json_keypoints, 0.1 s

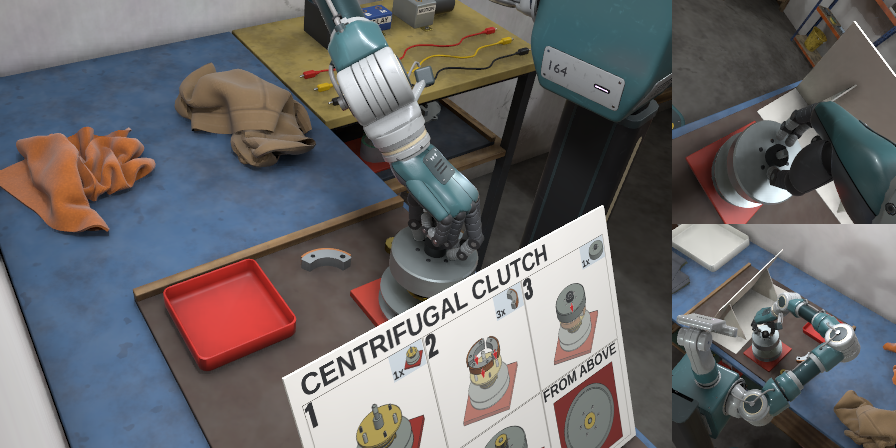R 454 52 152, 0 0 -100, -27 96 0, 36, tips 15 22 124, 24 73 125, 6 73 125, -10 40 66, -21 39 59. Base. Camera 1025 413 743, -54 -52 -66, -73 68 6
{"arm": {"points": [454.6, 51.6, 272.4, 461.8, 25.1, 152.3, 446.5, 78.6, 152.5], "thumb": [15.1, 22.2, 124.5], "index": [23.6, 72.9, 125.0], "middle": [6.0, 72.6, 124.9], "ring": [-10.0, 40.1, 66.3], "little": [-21.3, 38.8, 59.4]}, "base": [0.0, 0.0, 0.000]}

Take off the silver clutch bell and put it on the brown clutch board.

{"arm": {"points": [454.0, 50.7, 268.1, 460.5, 27.9, 148.0, 447.2, 74.1, 148.2], "thumb": [15.1, 27.2, 124.5], "index": [23.6, 68.9, 125.0], "middle": [6.0, 68.6, 124.8], "ring": [-9.9, 40.4, 65.7], "little": [-21.0, 38.8, 59.3]}, "base": [-0.1, -0.1, 0.000]}
